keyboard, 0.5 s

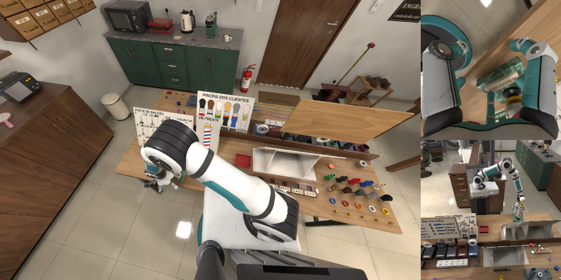R -260 888 270, 3 100 9, 36 -9 93, 117, tips 0 -66 147, 62 -20 147, 38 54 146, -40 54 146, -62 -20 147. Base. Camera 937, 0 84 55, 100 0 0

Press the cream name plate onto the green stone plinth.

> a1 r15 w1 x3 ring 0 -1 0
